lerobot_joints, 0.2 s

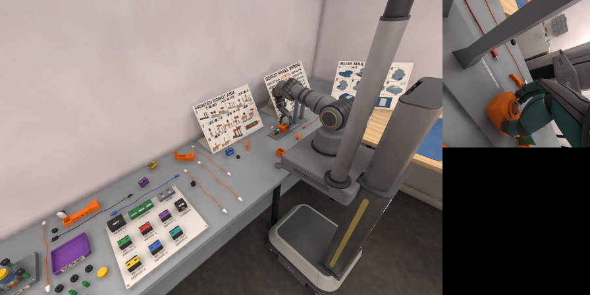R joints 7 80 -41 53 34 99 132, 429 -181 40, 0 33 -94, -100 1 1, 39, tips 12 14 104, 20 65 105, 5 65 105. Torso joints 587. Base. Camera -234 760 785, 65 -43 -62, -62 -78 -11
{"j1.pos": 7.2, "j2.pos": 80.4, "j3.pos": -40.5, "j4.pos": 53.1, "j5.pos": 34.4, "j6.pos": 99.4, "j7.pos": 132.5, "grip.pos": 48, "thumb_x.pos": 12.0, "thumb_y.pos": 14.0, "thumb_z.pos": 104.3, "index_x.pos": 19.6, "index_y.pos": 64.9, "index_z.pos": 105.3, "middle_x.pos": 4.5, "middle_y.pos": 65.4, "middle_z.pos": 105.2, "t1.pos": 586.8, "forward.pos": 0.0, "left.pos": 0.0, "turn_left.pos": 0.0}

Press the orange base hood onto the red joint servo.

{"j1.pos": 7.2, "j2.pos": 80.4, "j3.pos": -40.5, "j4.pos": 53.2, "j5.pos": 34.4, "j6.pos": 99.3, "j7.pos": 132.5, "grip.pos": 53, "thumb_x.pos": 12.1, "thumb_y.pos": 11.6, "thumb_z.pos": 104.6, "index_x.pos": 19.9, "index_y.pos": 67.8, "index_z.pos": 105.5, "middle_x.pos": 4.7, "middle_y.pos": 68.1, "middle_z.pos": 105.5, "t1.pos": 586.7, "forward.pos": 0.0, "left.pos": -0.2, "turn_left.pos": 0.0}
